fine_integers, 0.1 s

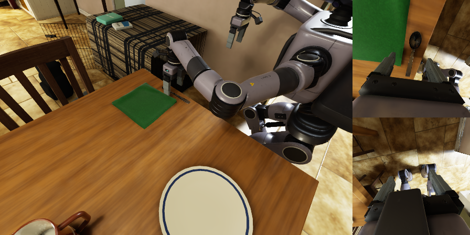R 403 18 889, 0 0 -100, 0 -100 0, 94. L 436 440 804, 1 0 -100, 8 -100 0, 80. Camera 40 888 1278, 42 -51 -75, -73 -68 6
40278,1780,88892,-31412,10,-10,9400,43597,43957,80393,31360,1229,174,7997

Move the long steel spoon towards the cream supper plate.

40284,1780,88875,-31411,13,-14,9400,43377,43730,79093,31364,1239,169,3997
